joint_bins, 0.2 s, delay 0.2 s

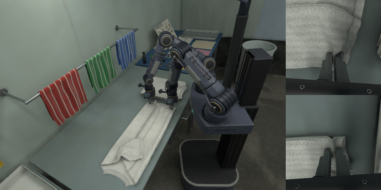R joints -13 56 -15 99 -15 28 44, 476 -161 843, 0 0 -100, -43 -90 0, 8. L joints -49 65 -6 108 -24 22 44, 310 -80 843, 0 0 -100, -43 -90 0, 4. Torso joints 592. Base. Camera 370 924 1772, 12 -78 -61, -99 -6 -11

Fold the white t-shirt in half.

123 120 128 129 129 137 129 10 130 116 130 132 129 136 124 0 128 128 128 128
